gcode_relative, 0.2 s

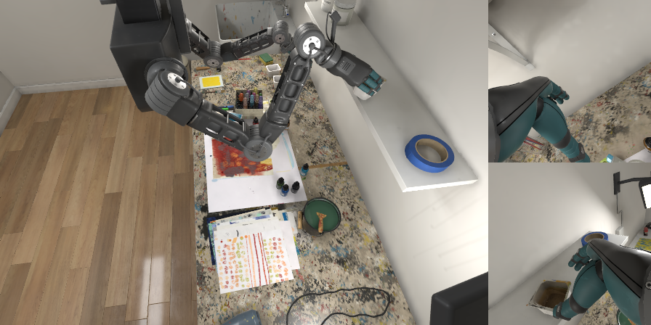R 616 -314 635, 69 32 -65, 43 -90 0, 76, tips 15 3 125, 21 94 126, 4 93 125, -12 95 122. L 628 173 300, 1 -1 -100, -100 9 -1, 96, tips 15 12 123, 21 -106 124, 4 -106 125, -13 -107 122. Base. Camera 142 -871 1125, 11 55 -83, 98 -20 0

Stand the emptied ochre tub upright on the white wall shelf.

T1 G91 G1 X20.0 Y11.3 Z-24.6 A0.0 B0.1 C-0.3 S79.8
T1 M100 (thumb) 0.0 -1.1 0.1
T1 M100 (middle) 0.0 1.0 0.4
